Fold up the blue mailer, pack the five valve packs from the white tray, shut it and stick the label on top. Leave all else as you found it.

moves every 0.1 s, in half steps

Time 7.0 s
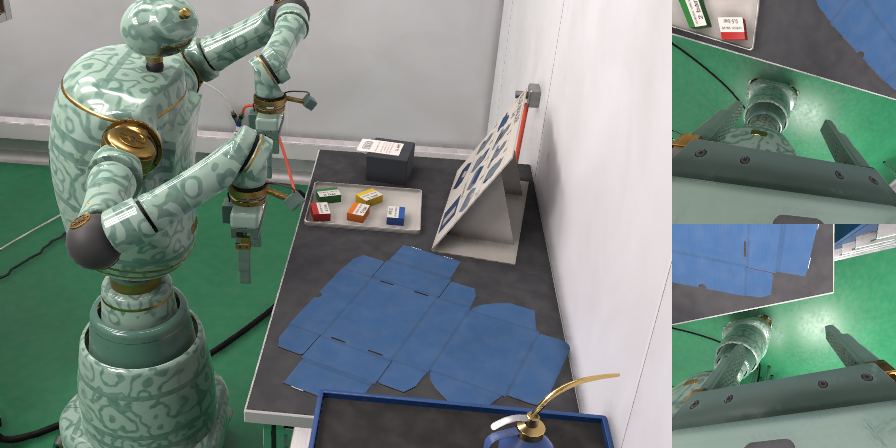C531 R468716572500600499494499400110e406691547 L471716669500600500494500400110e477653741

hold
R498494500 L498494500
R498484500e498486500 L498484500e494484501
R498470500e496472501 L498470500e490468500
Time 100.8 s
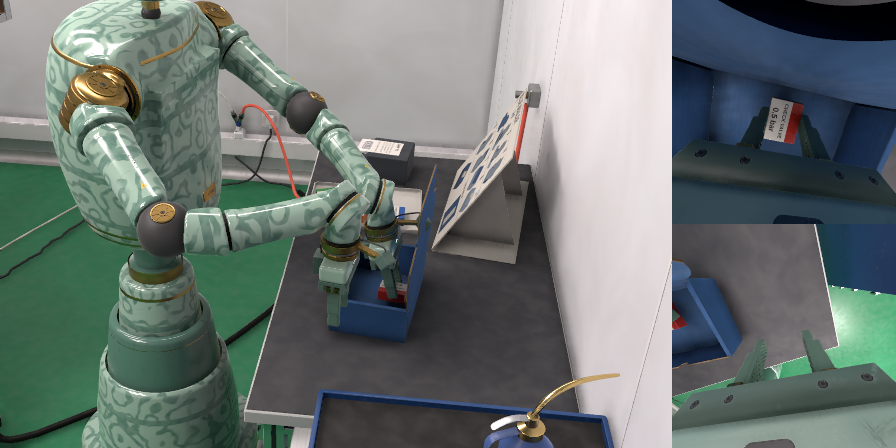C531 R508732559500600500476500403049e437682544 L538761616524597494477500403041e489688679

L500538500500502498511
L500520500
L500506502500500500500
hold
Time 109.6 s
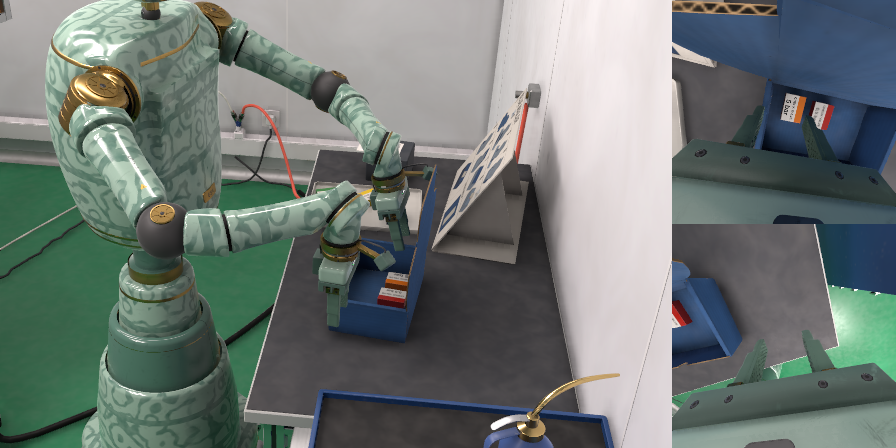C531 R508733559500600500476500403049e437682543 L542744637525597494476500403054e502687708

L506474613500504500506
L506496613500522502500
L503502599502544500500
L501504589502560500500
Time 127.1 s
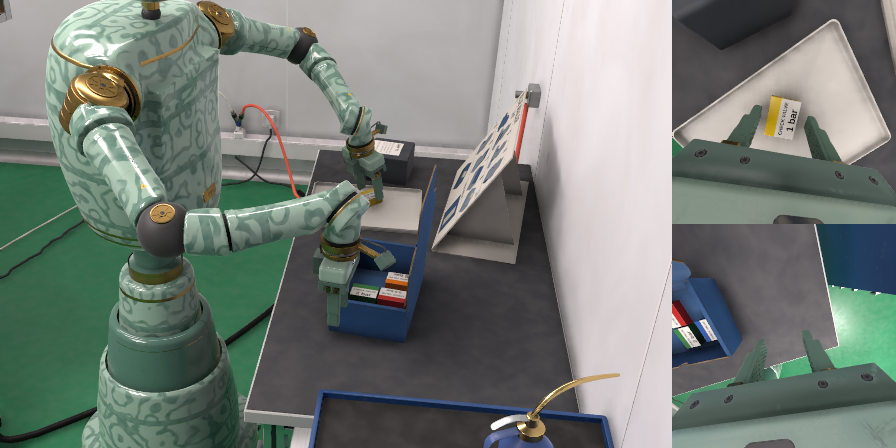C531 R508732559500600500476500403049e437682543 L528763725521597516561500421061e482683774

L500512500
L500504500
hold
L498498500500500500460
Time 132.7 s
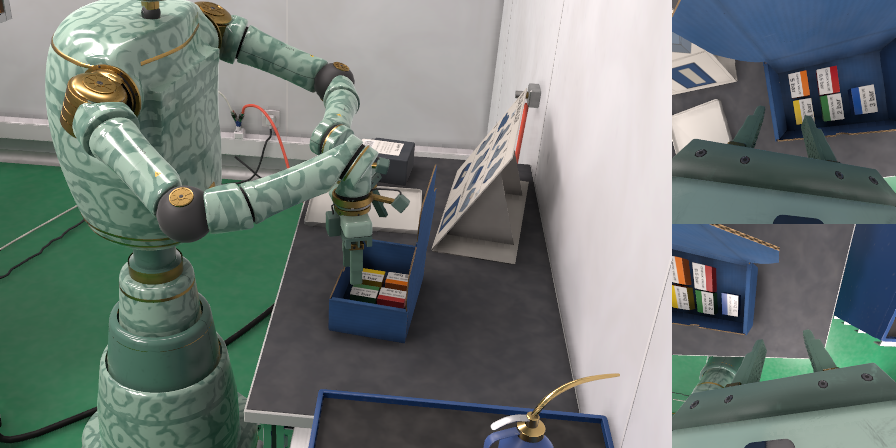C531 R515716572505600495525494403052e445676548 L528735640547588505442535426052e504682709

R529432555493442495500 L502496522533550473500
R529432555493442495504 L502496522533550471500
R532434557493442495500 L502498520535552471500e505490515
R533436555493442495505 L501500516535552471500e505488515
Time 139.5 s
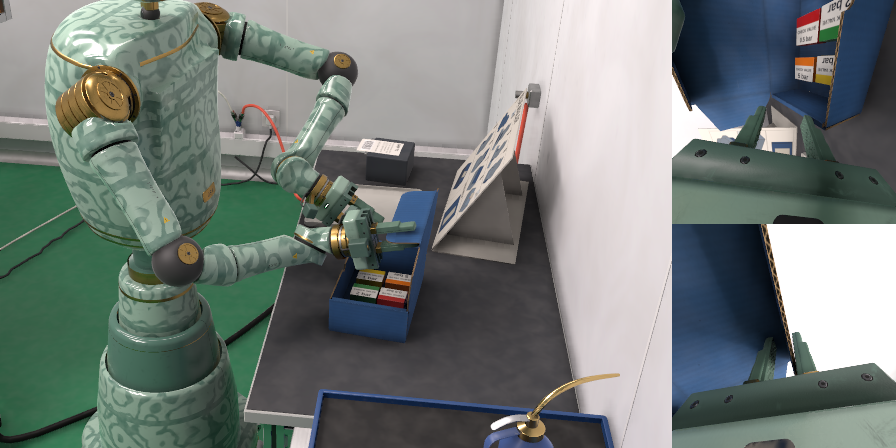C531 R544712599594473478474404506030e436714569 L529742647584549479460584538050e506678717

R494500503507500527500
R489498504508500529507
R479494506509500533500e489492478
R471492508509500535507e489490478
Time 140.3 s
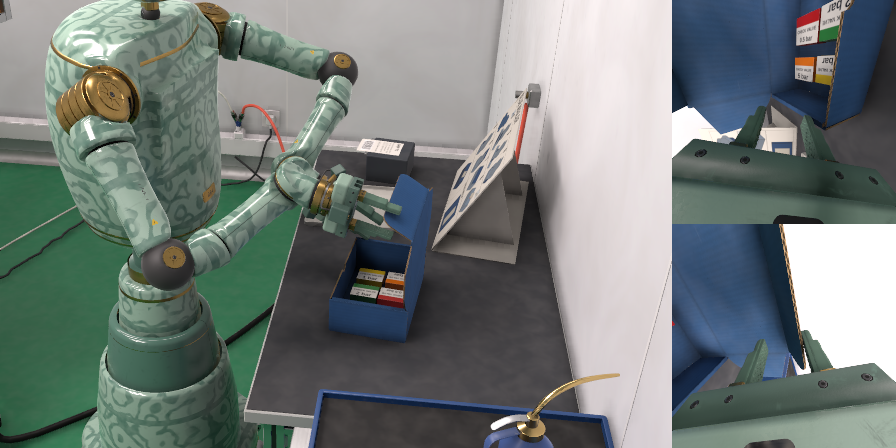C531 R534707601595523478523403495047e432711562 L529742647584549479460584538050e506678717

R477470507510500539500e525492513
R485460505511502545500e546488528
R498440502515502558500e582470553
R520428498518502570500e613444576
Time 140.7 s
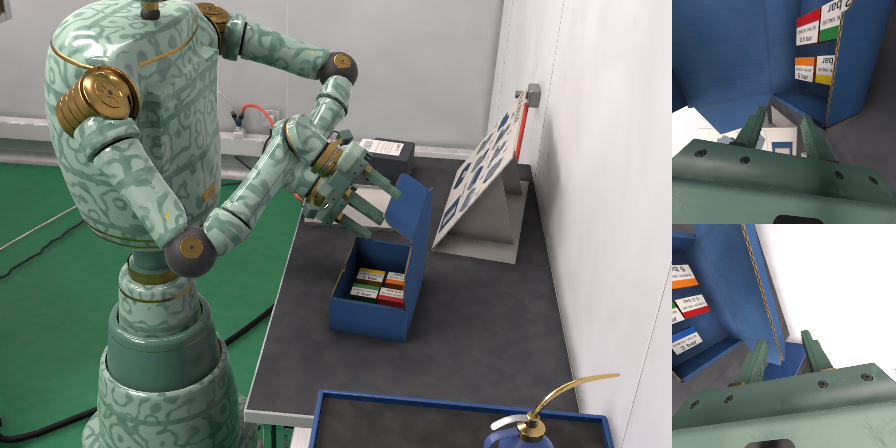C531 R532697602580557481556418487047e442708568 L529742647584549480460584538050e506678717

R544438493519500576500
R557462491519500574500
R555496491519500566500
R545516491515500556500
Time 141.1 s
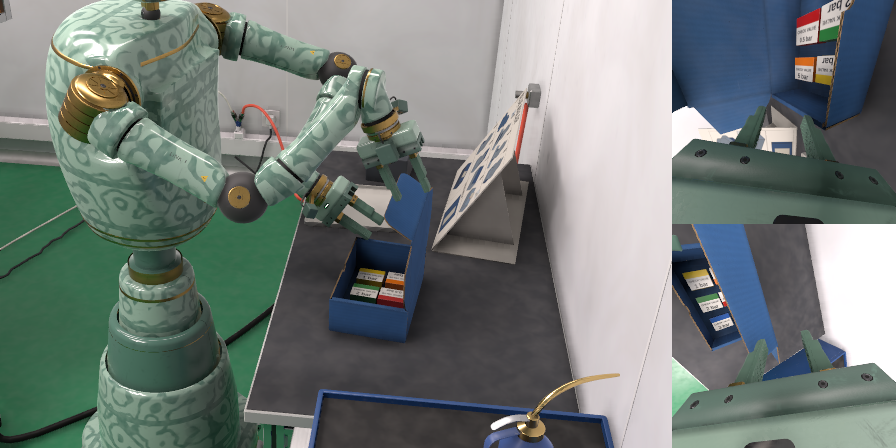C531 R541692600546588489586453480047e464688583 L529742647584550479460584538050e506678717

R527516493509502535500
hold
hold
hold
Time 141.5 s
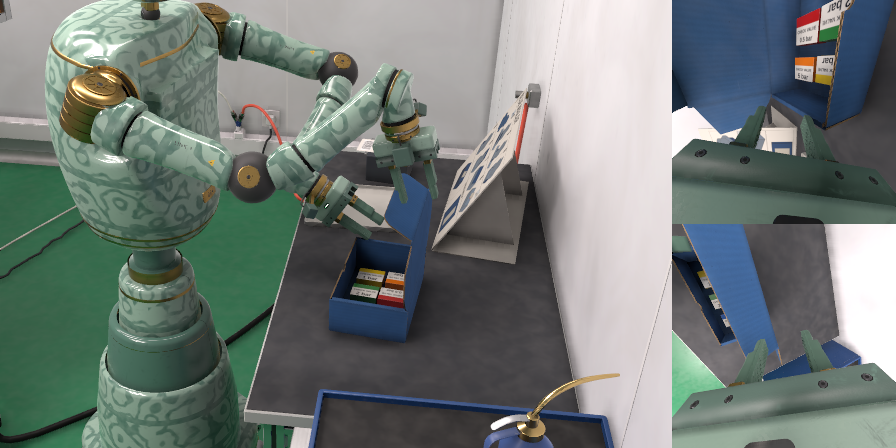C531 R545694599532595492592468478047e468680587 L529742647584550479460584538050e506678717

L500508502
hold
hold
R502502500
hold
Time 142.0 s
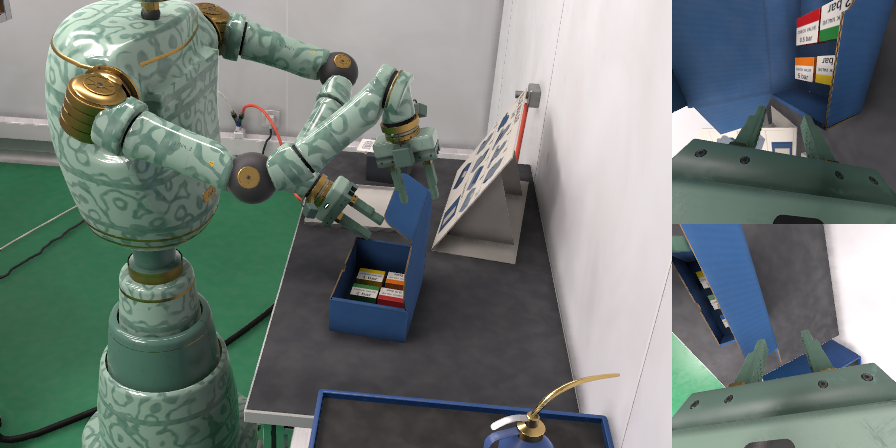C531 R545694599532594492592467478047e468680586 L529742647584550479460584538050e506678717

hold
hold
R498516502504500507503 L500510502
R496532503505500517506
R496540503506500521500
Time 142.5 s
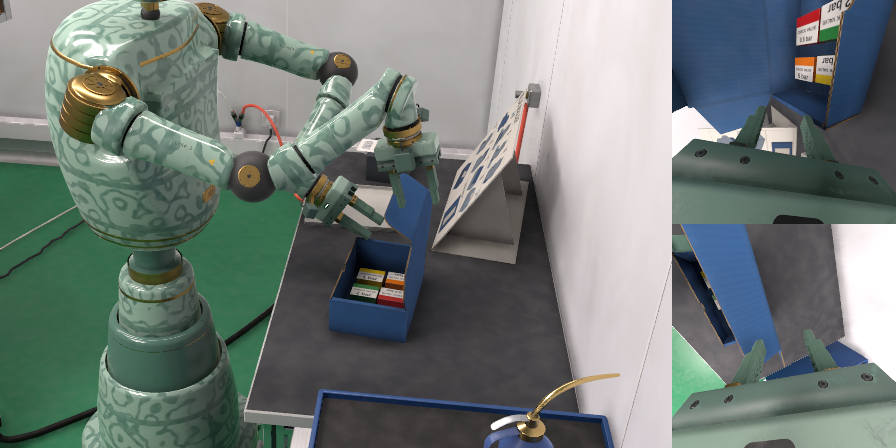C531 R545697599528596494593471478053e469679587 L529742647584549479460584538050e506678717

R496540503506500519512
R490542502502500512500
R486544503
R486546503
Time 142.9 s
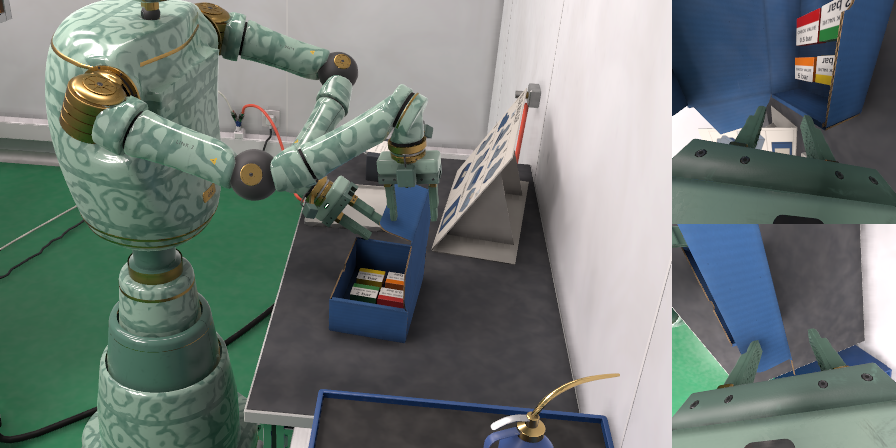C531 R543705599517598496596483477065e468681589 L529742647584550479460584538050e506678717

R488546502500500500494
R492542502
R494540501500500500476
R496538501
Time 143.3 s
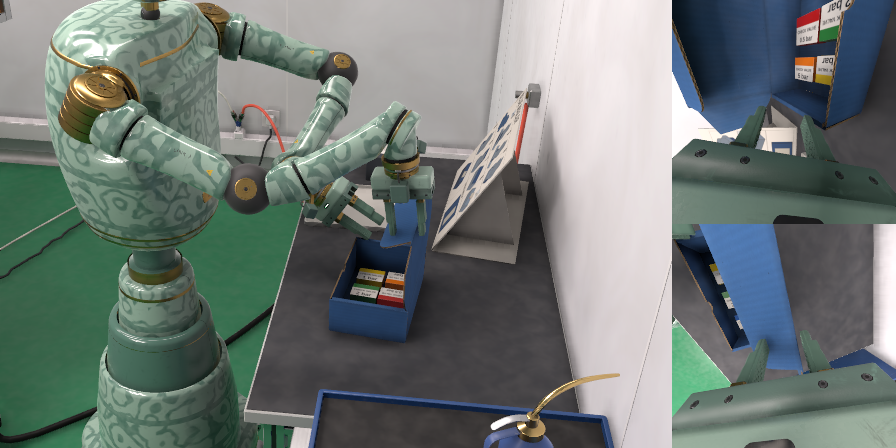C531 R541713600517598496596483477045e466687588 L529742647584549479460584538050e506678717

R496536501500500500478
R502526498
R506520497500500500492
R506520497500500502492
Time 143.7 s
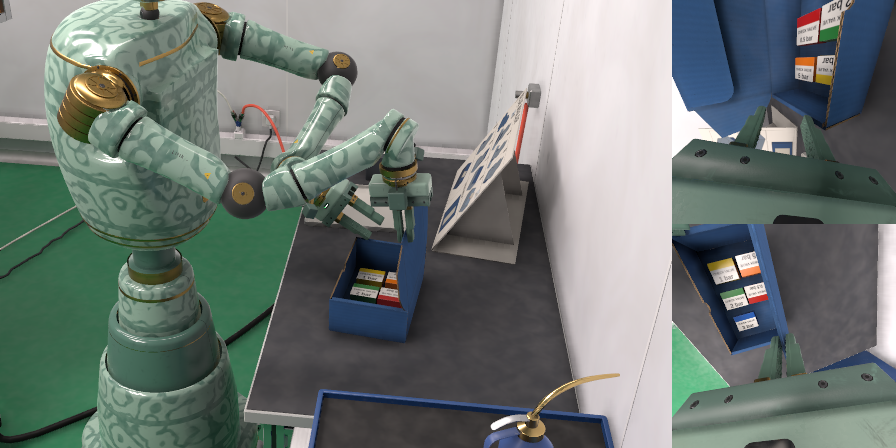C531 R540717600518598496596482477007e465689588 L529742647585549479461584538050e506678717

R504522497
hold
R500512498500500500533
R492506502
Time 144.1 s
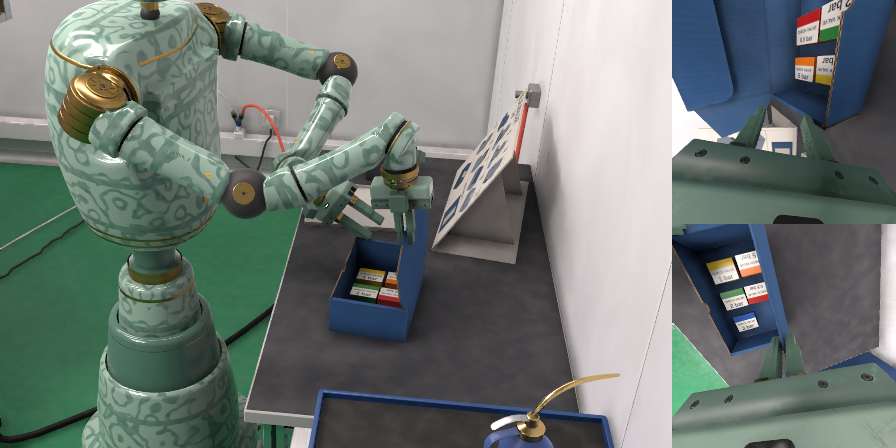C531 R541719600517599497596483477009e465689588 L529742647585549479460584538050e506679717

R484496503500500500540
R480470504500500498517
R478452504500500498511e497494486 L500508502
R484440503e505470473 L500492502
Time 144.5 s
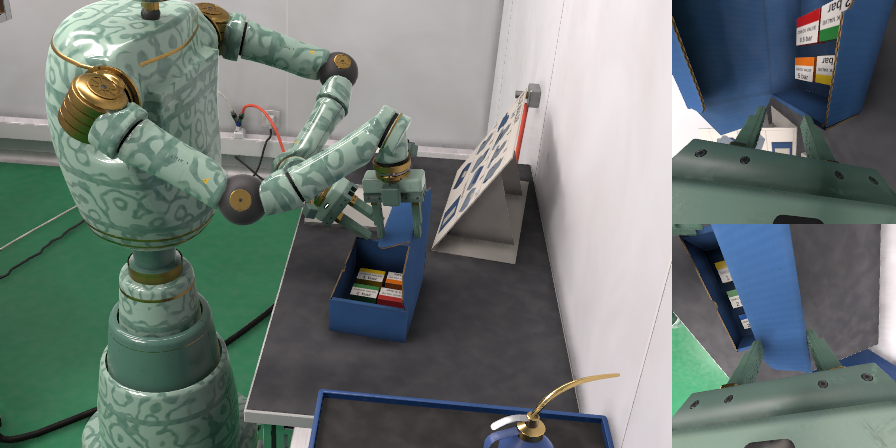C531 R536714601517598497596482477060e463691586 L529742647584550479460584538050e506678717

R491436496497500496500e506454456 L507472505500500502511
R497452456488496482500e485478432 L533452522500498500500
R502472416481492463500e456520421 L561440539500496500521
R504484395476490452500 L575438548500496500500
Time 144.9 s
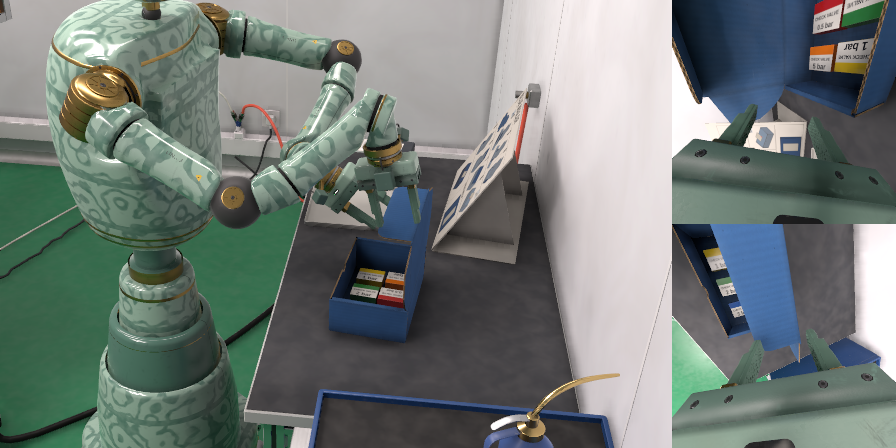C531 R536705593531595490593468482060e460688573 L536733652584550481459583537072e508671723

R507486393476490450518 L579438548500496500511
R516494395474490450500 L585442540500496500500e500442543
R530504402474492450521 L593448527500494500511e499448527
R550522421474492450500 L598462503e501466496
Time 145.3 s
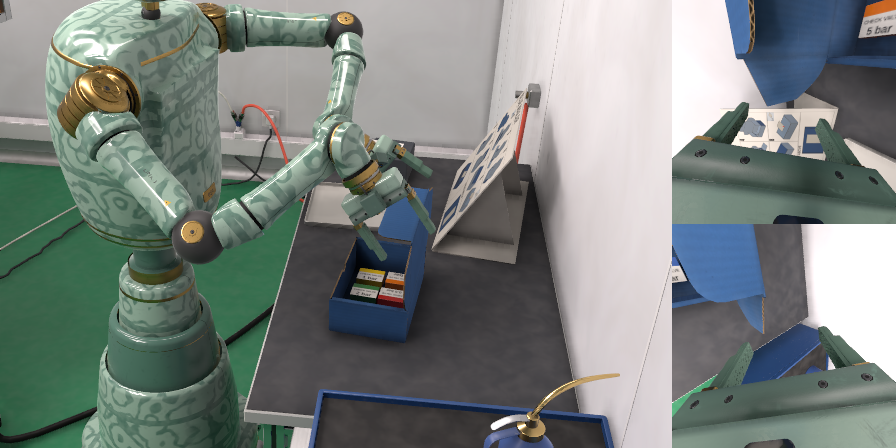C531 R540703571563574478576435497096e445697559 L554721660585550484457583536094e508659732

R567540446474490450509 L603474484500496500511e503482475
R574556473481492463500 L602484470500496500500e505494452
R570558492489496478500 L593488465500496500500e504502446
R545538501496498489500 L557492477e502502461
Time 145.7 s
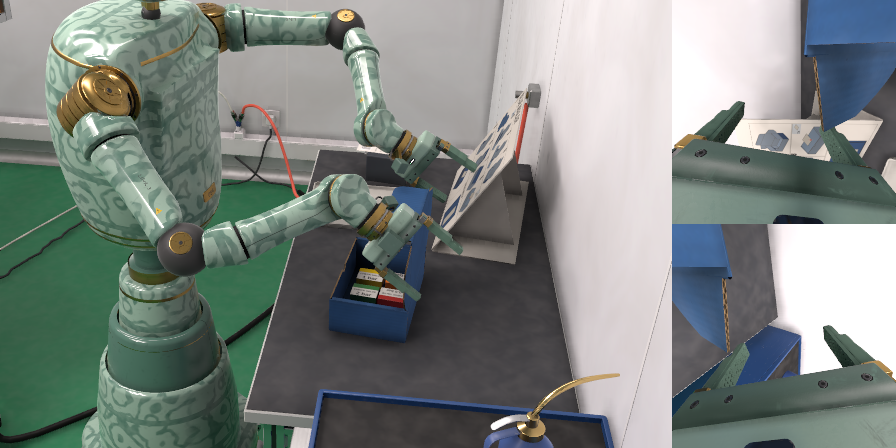C531 R552712564580553473557418510105e441701559 L573717656585550486456583535105e509656724

R515514503 L519498492
hold
hold
hold
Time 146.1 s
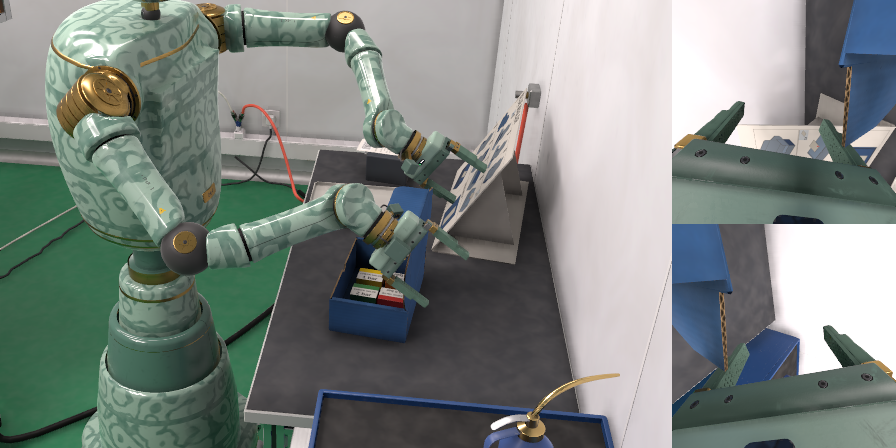C531 R556715564582550473554417511105e442701560 L578717654585550487456583535105e509656722

hold
R500500500
L498502498
hold
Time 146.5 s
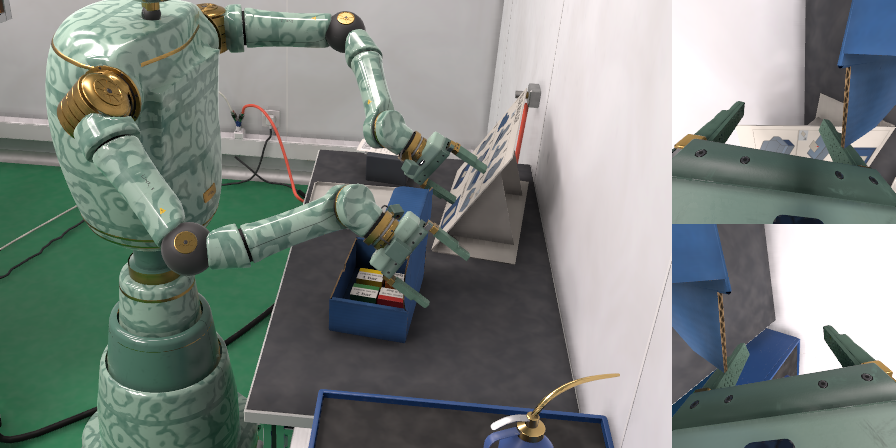C531 R556715564582550473554417511105e442701560 L578717654585550487456583535105e509656722

hold
hold
R505500507 L502494498500498498500
R507500513 L501492494
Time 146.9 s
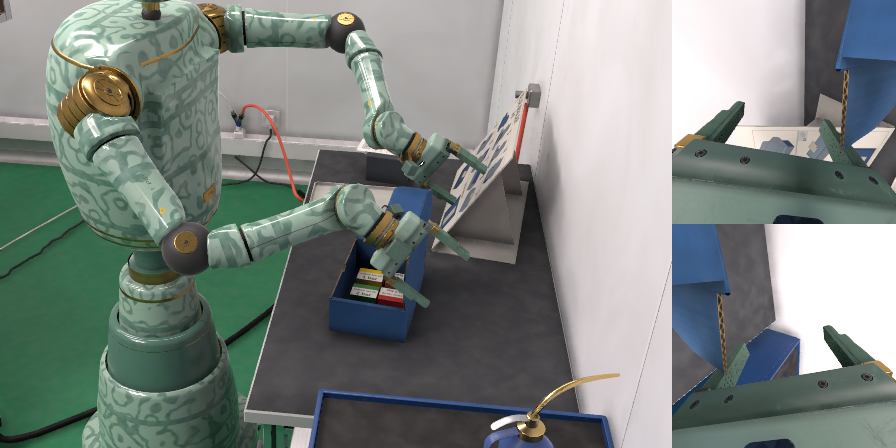C531 R556715564582550473554417511105e443701561 L578717654585550487456583535105e509657721

R497500517500502500500 L490494492
R481498520 L476496494
R467498521 L461498498
R460498526 L453498497
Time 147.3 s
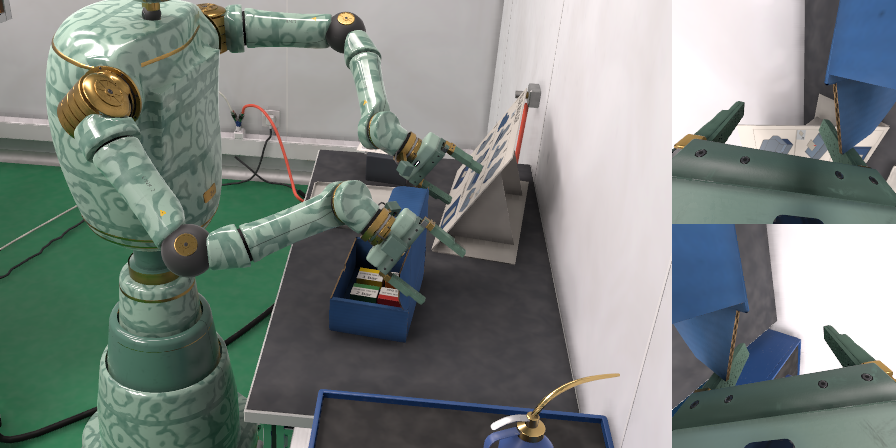C531 R554716568582550472555417511105e441703561 L574717653586550488457583535105e509656722

R455498531500500500500 L446498496
R454498534 L444498493
R456498535 L443498489e500496490
R461498538 L446500486
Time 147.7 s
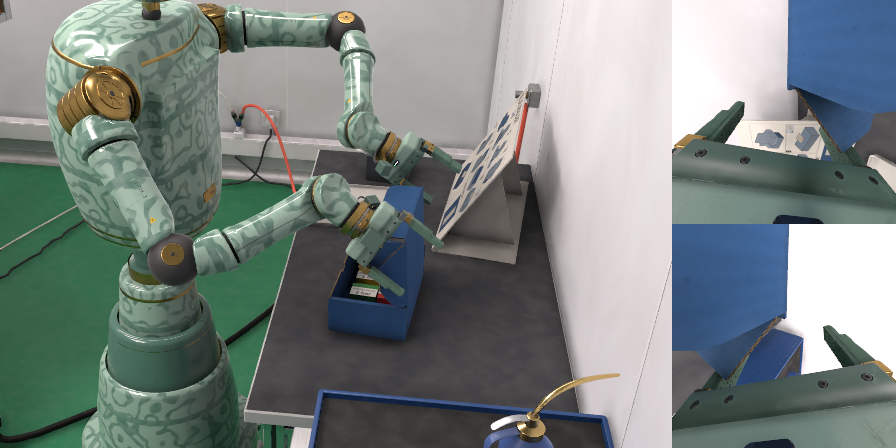C531 R544716574582550472555417512105e435708560 L563716652586550487457583535105e509656723

R470498545502498500500 L452498475500502500500
R480500555502492500500 L456500464500506502500
R494500564500488500500 L464500450500510502500
R502498563500488500500 L471500445500512500500
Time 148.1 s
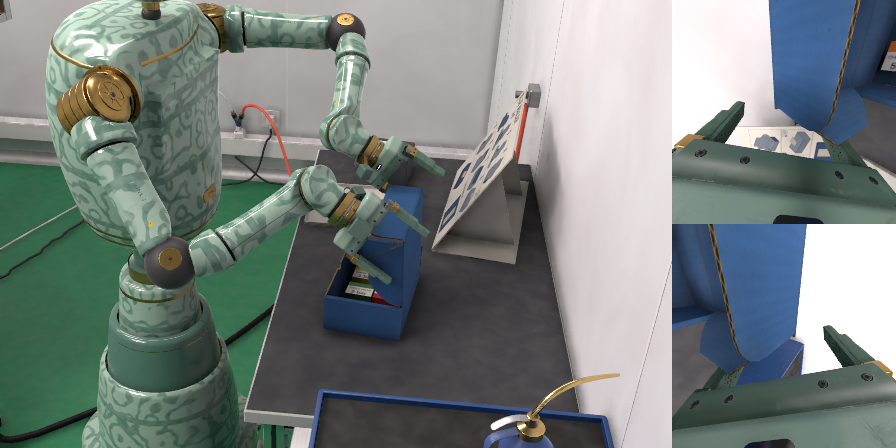C531 R540715584584550477554417514105e434710563 L555716644585550484458583537105e509657718

R504500540 L484500462
R503500516
L498500498498502500500
hold
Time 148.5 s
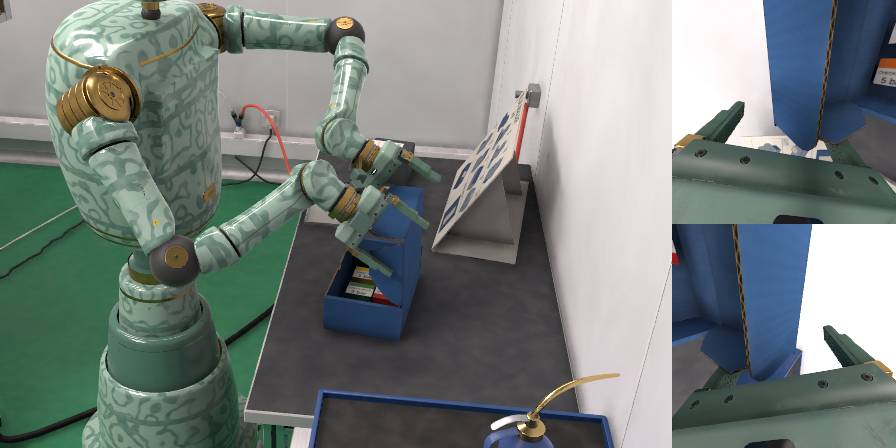C531 R541715589584550479553417516105e435711565 L553716640585549481460583539105e509657715

hold
L498500498
R500502502502500500460 L500502500498500502460
R503512495502500500460 L507512505498500502460
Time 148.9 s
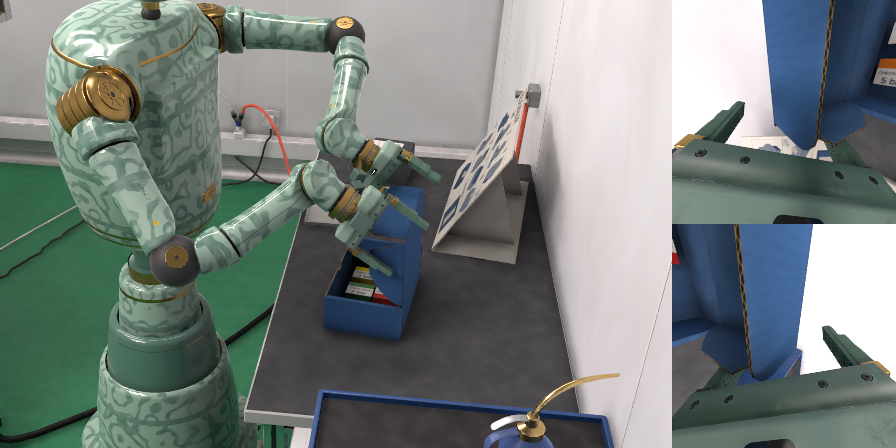C531 R541716589584550479554417516087e435711565 L553717640585550480460583539100e509657716

R500522492502500500465 L508524511498502500460
R470524502 L479522516498502500483e500510512
R435530513500502502500 L441520520e500510512
R422540517 L425536523e500524508
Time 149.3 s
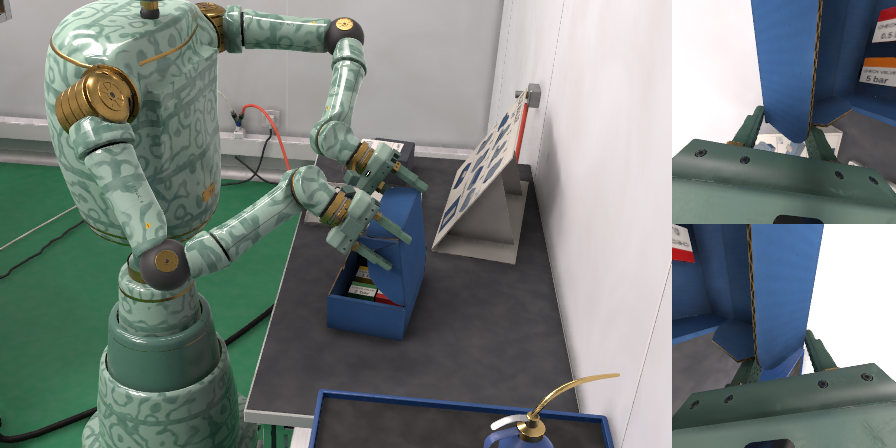C531 R534718589585549479552416515053e430714564 L548720643585549479461584538053e509659718

R426544519 L427540521e498532502
R428550518 L428546518e496542499
R430556518 L430552518e495546493
R436562517 L436556517
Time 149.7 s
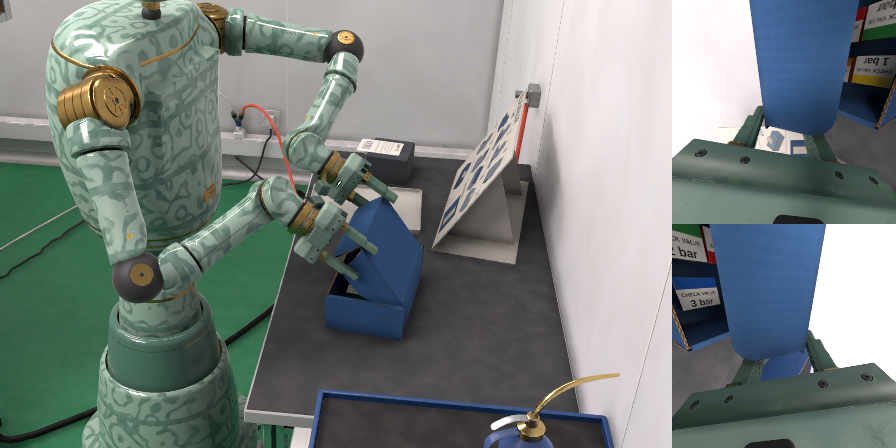C531 R520728593584549479553416515052e417719562 L533729647584550479460583538052e508667718

R444564515 L446560515
R467540510 L467538509500498500500
R487516505 L486516503
hold
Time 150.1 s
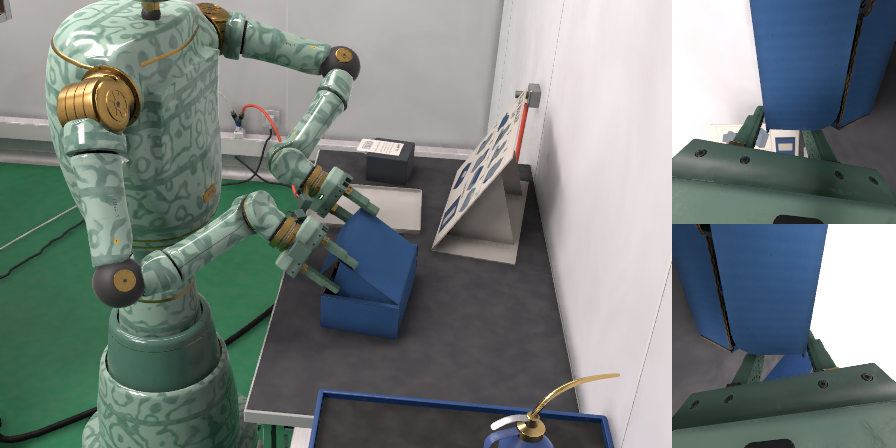C531 R512736595584550479553417515052e410721562 L526737649584550480460583538052e507675717

R498502500 L498500500
R496500499 L498500502500500498509
R488494490 L495500505498500490500
R480488481501500504505 L491500506495498483516
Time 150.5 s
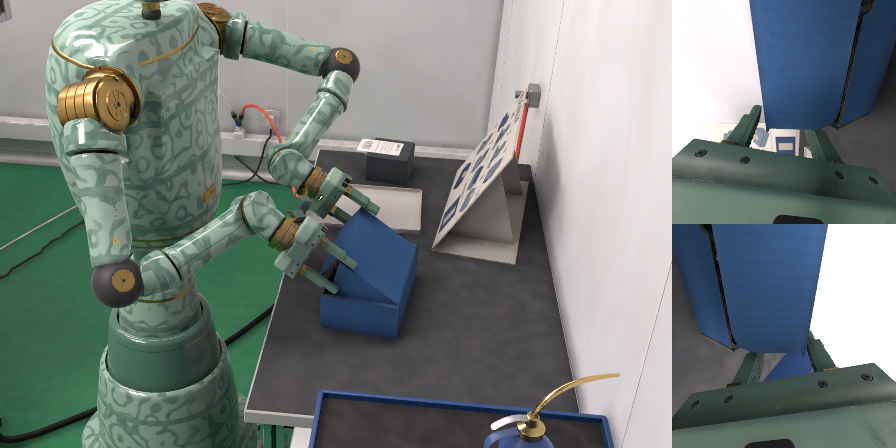C531 R512736595584550479554417515052e409721562 L526737649585548480461584538061e507676717

R482478479511508522500 L487498507494498479500
R486470482523514542511e546500517 L487500509494498479500
R491464496528516551500e575504540 L493506505497498486500
R491464508527516556514e592506563 L498514502
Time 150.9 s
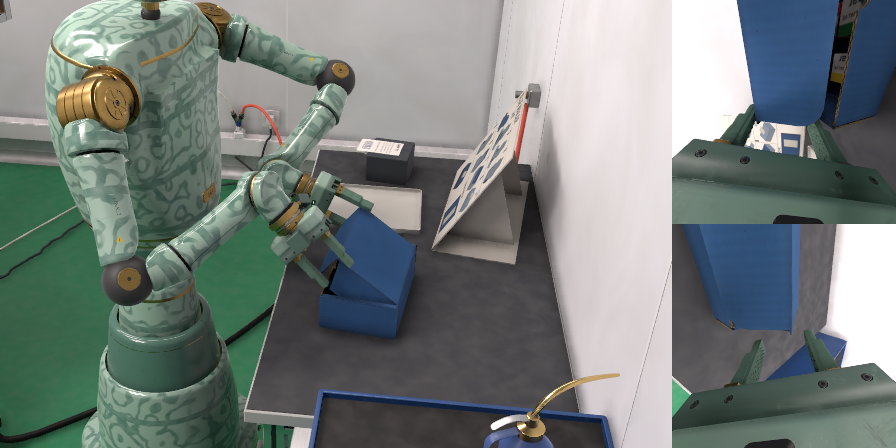C531 R508731591567572481573432500063e416721564 L523738650591535479474590534070e504684717

R493474526528516558500 L500514502
R499486545527514554500e601488578 L500510502500500500500
R509496566521512543500e591466537
R515502577514510532500e578450503
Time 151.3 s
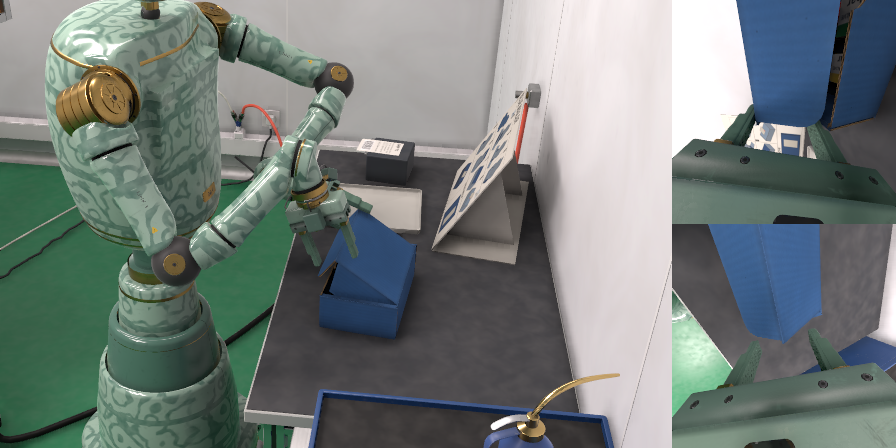C531 R508728599534593491592464482066e436718578 L523739650592533479475591534070e504685716

R520514590508508519500e564454502
R520520594e549464513
R515514564e529480513
R507504525
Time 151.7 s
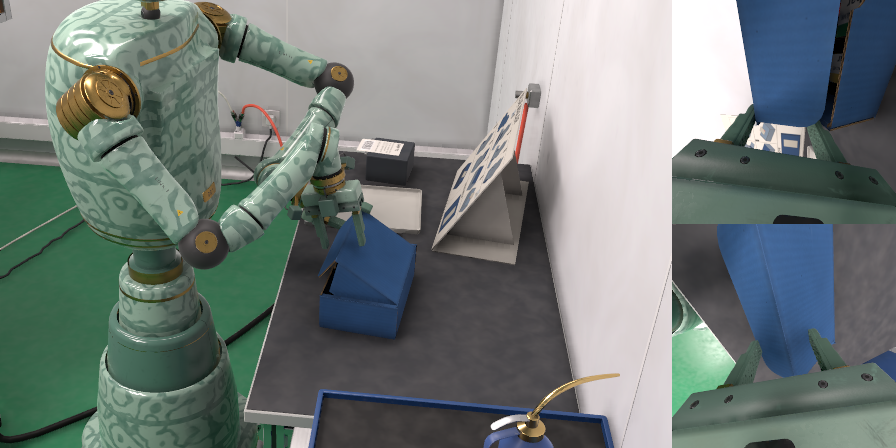C531 R511731616526596493594473478066e446711579 L523739650592533479475591534070e504685716

hold
hold
R502506502500500490497
R505514503496500480496
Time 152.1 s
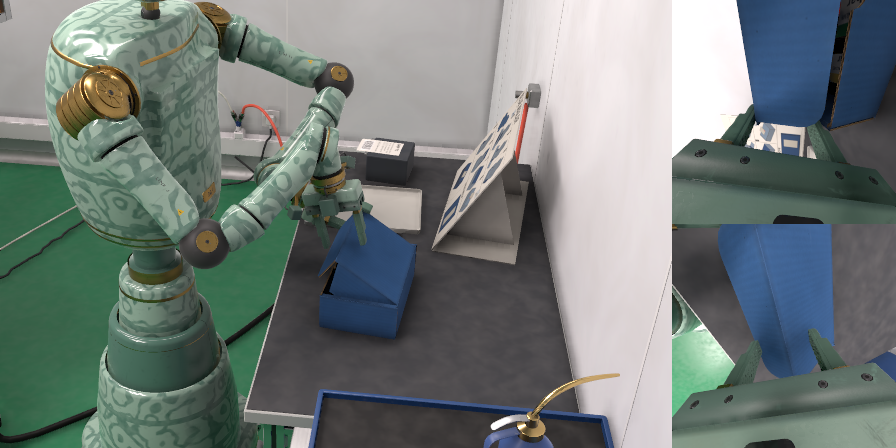C531 R511731617529596493593471478064e445712580 L523739650592533479475591534070e504685716

R505518503495500476500
R504516501495498476496
R506514499493500473500
R506510499492500471497
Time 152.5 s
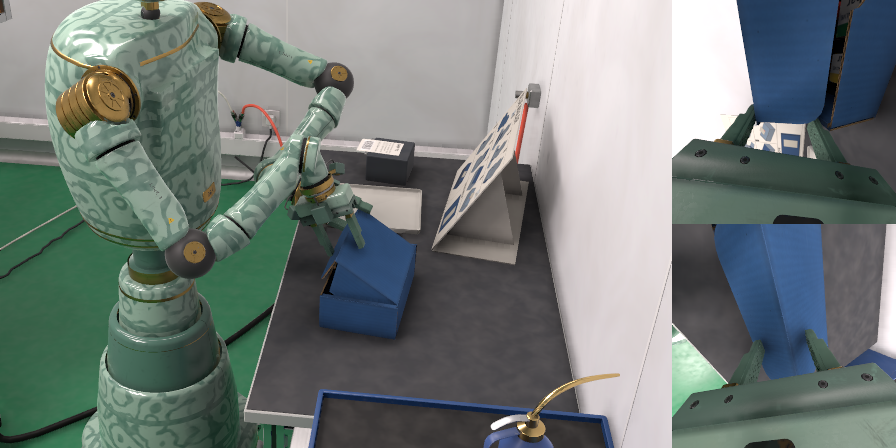C531 R512735617545589490586454479058e439716578 L523739650592533479475591534069e504685716

R508508498492500469500
R507508496492500469497
R507508496492500469500
R506508497492500471497
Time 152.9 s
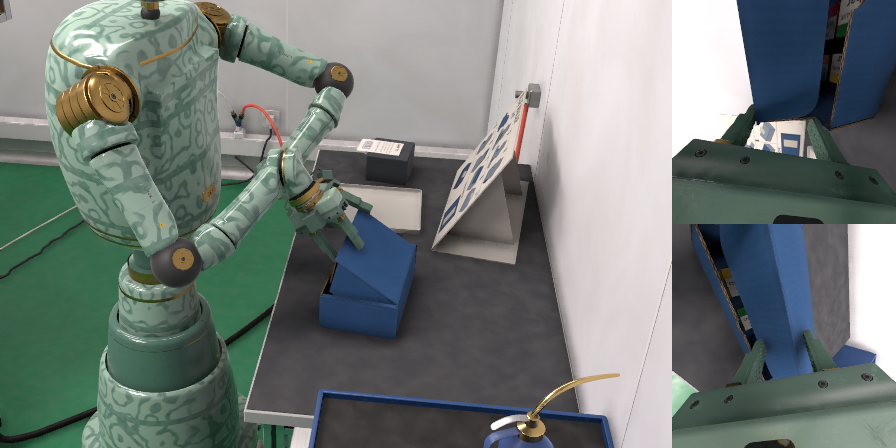C531 R513736617562577485575437482052e433718573 L523739650592533479475591534069e504685716

R506508499494500471500
R504510497495500473497
R500514498493500477500
R496518499495500485500
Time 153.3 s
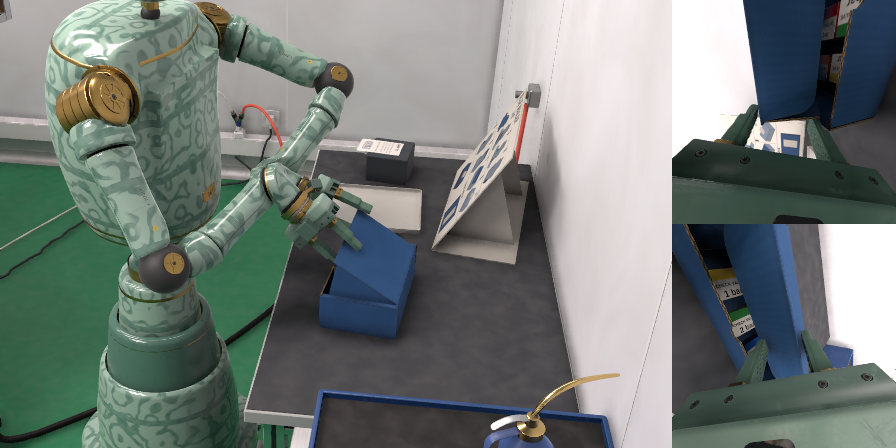C531 R514738617578561482559420486047e428718570 L523739650592533479475591534069e504685716

R492520502500500502500
R488516502504500522500
R490512502508500529500
R492508502508500529497
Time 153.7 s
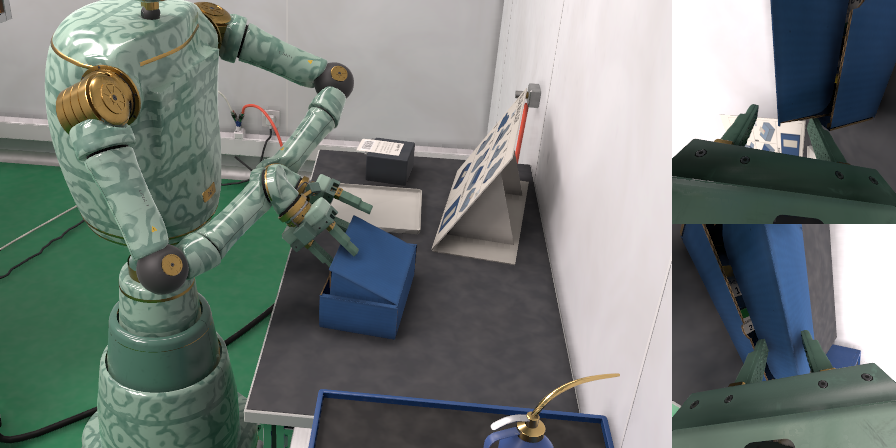C531 R512741617572568484566426484047e428719571 L523739650592533479475591534069e504685716

R494506501508500529500
R494504503506500529504 L503504504
R496506503506500531500 L505490513
R498508502509502533503 L501478528e509480527
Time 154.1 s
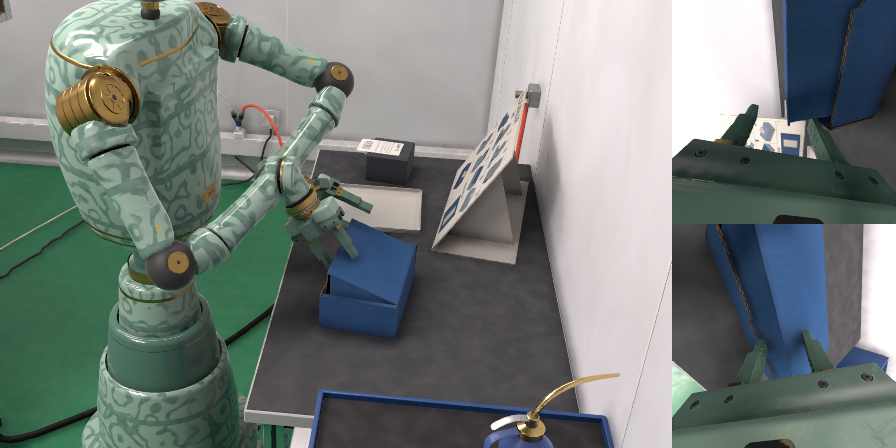C531 R511741617559580487578440482049e432719575 L523739650592533479475591534070e504684717

R496508503509502533500 L478478553498500500500e503494548
R494506501509500533503 L452486575496498499500e491520567
R494504501509500533500 L440492587494496499500e479536580
R494506501507500533500 L442494591492496500496e469540592
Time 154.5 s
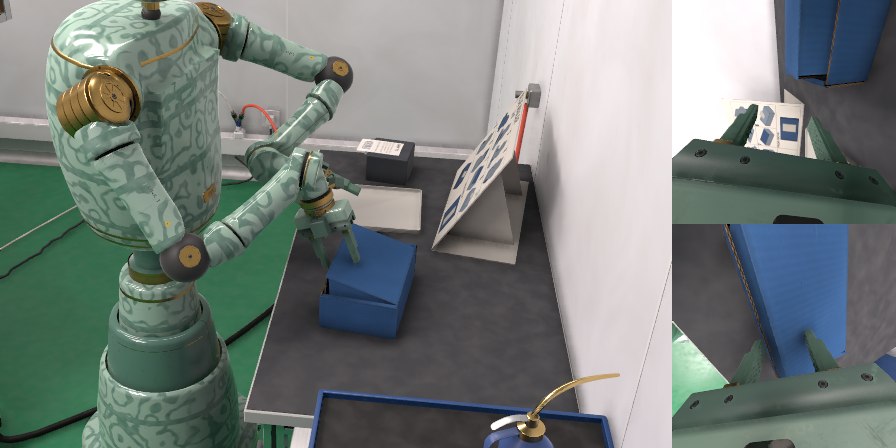C531 R510743618535593493591464478055e438718580 L515735665592534479474591531070e503686730

R494512503507500533500 L452498597492498500500e458538606
R494516503509500535500 L463502601493498497490e451526616
R494518503509500537500 L476506607493496497500e448504618
R496516501509500535500 L487508609493496497495e445482615
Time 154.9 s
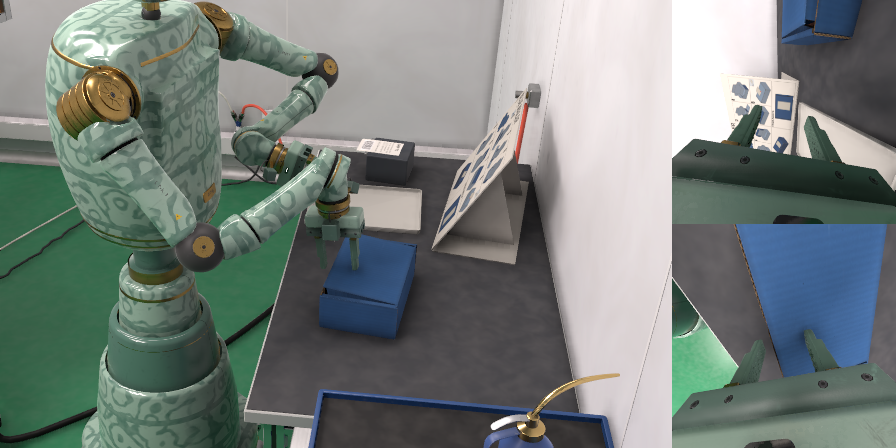C531 R509746618514599498596486477055e444714583 L507735683592533478473593527060e493691753

R498516500506500521500 L499512608494498499500e440466612
R498518500 L507514607494498499494e436456608
R498514500 L511514606494498499500e426450602
R498504498500500500495 L511514606494498499495e417448594
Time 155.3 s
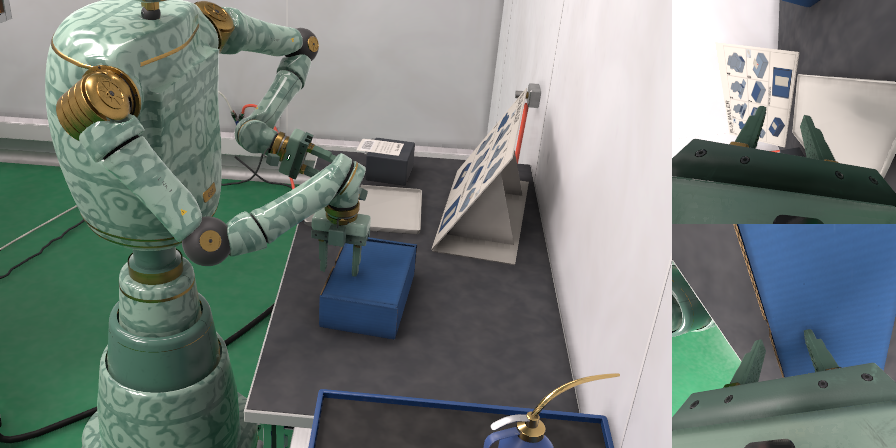C531 R509748618501600501597499477055e446713585 L507737705592531478473594522049e480682776

R501486496e511482484 L513514606494498499500e414448582
R506464491500500502491e522466469 L513514606494498499494e415448568
R520456478e528462474 L513514606494498499500e425448552
R531462470500500500495 L511514606494500499496
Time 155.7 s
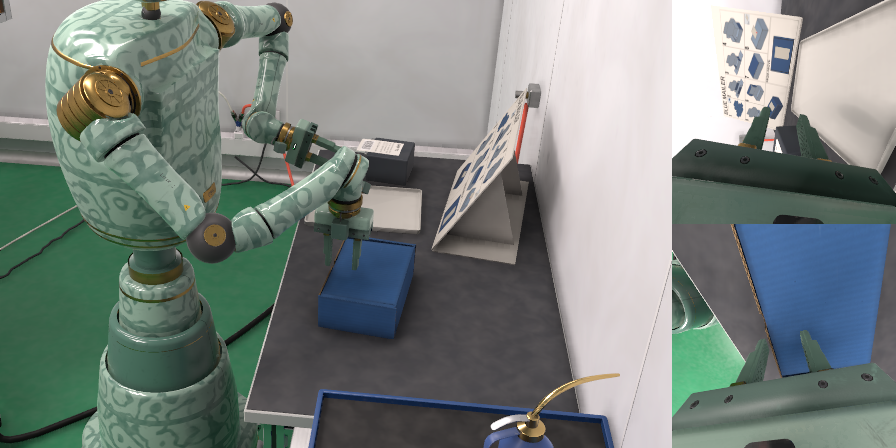C531 R511743616500600501597500477045e450708581 L509741731593530478473595516038e463671791

R536466464 L513514606494500499500
R536468464500500500496 L513514606494498499500
R537476460 L513514608494496499500
R538482456500500500496 L511516608494498499500
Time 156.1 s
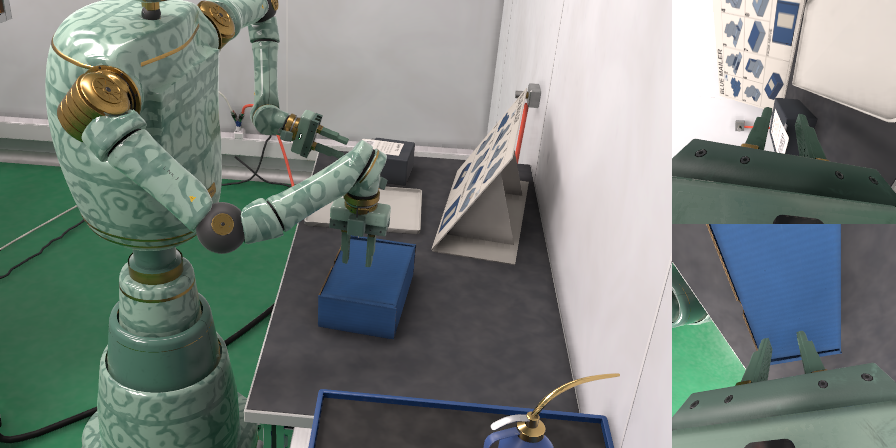C531 R519737608500600501597500477036e455701579 L512744753593528478474596511034e454663795

R540486453 L511516606492498500500
R536488456 L511514598494498501500
R523492473 L506508564496498501500
hold
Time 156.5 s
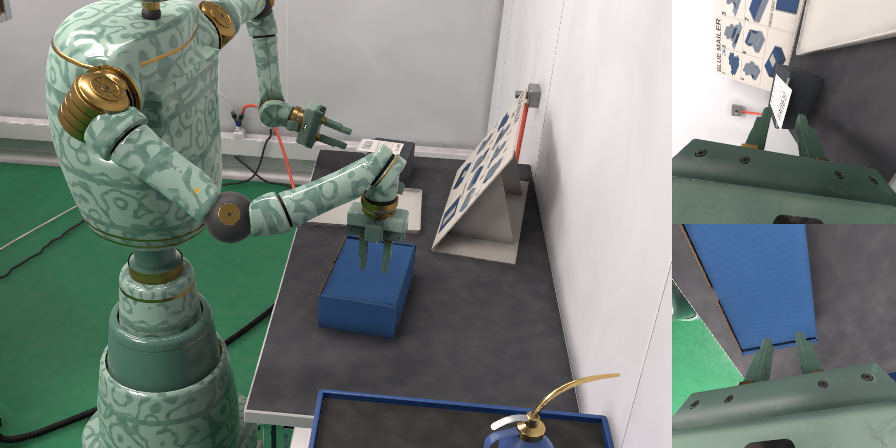C531 R526734600500600501597501477032e458696580 L514747772593527477473596506034e452661796

R500500498
hold
hold
hold
